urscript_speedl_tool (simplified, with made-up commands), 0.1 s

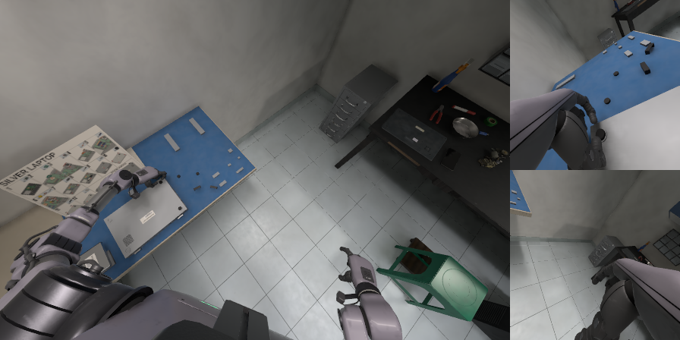R 336 732 -95, 0 100 0, 32 0 95, 56, tips 15 -2 124, 25 95 126, 5 44 74, -11 40 66, -27 38 60. L -509 870 276, 0 100 0, -58 0 -81, 11, tips 15 -28 108, 22 -64 109, 5 -44 74, -11 -40 66, -27 -38 59. Base. Head 19 69. Camera 1710, 0 93 36, 100 0 0

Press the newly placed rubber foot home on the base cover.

right: speedl(in_tool([0.000, 0.000, 0.000, 0.00, 0.00, 0.00]), a=5)
right: rq_move(106)
right: set_thumb([0.000, 0.000, 0.000])
right: set_index([0.000, 0.000, 0.000])
right: set_middle([0.000, 0.000, 0.000])
right: set_ring([0.000, 0.000, 0.000])
right: set_little([0.000, 0.000, 0.000])
left: speedl(in_tool([0.000, 0.000, 0.000, 0.00, 0.00, 0.00]), a=5)
left: rq_move(225)
left: set_thumb([0.000, 0.000, 0.000])
left: set_index([0.000, 0.000, 0.000])
left: set_middle([0.000, 0.000, 0.000])
left: set_ring([0.000, 0.000, 0.000])
left: set_little([0.000, 0.000, 0.000])
set_base([0.000, 0.000, 0.00])
set_head([0.00, 0.00])
